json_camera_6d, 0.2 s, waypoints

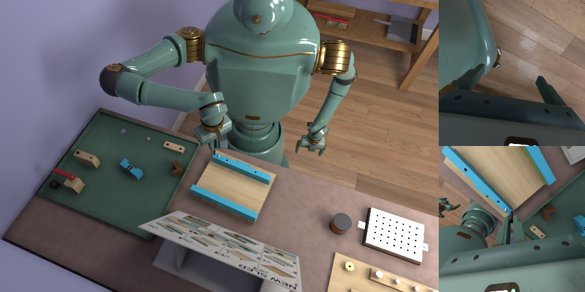R -18 -1 1063, 2 53 85, -83 48 -28, 8. L 467 31 1682, 3 53 85, 99 13 -12, 110. Base. Camera 1871, -3 -53 -85
{"right": {"position": [-0.018, -0.001, 1.063], "rotation": [0.561, 0.698, -0.446, -0.828, 0.484, -0.284], "gripper": 0.008}, "left": {"position": [0.467, 0.031, 1.682], "rotation": [0.169, -0.839, 0.517, 0.985, 0.127, -0.116], "gripper": 0.110}, "base": [0.000, 0.000, 0.000]}

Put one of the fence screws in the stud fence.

{"right": {"position": [0.022, 0.007, 1.075], "rotation": [0.555, 0.698, -0.452, -0.831, 0.485, -0.272], "gripper": 0.000}, "left": {"position": [0.468, 0.031, 1.683], "rotation": [0.168, -0.839, 0.518, 0.985, 0.126, -0.115], "gripper": 0.110}, "base": [0.000, 0.000, 0.000]}
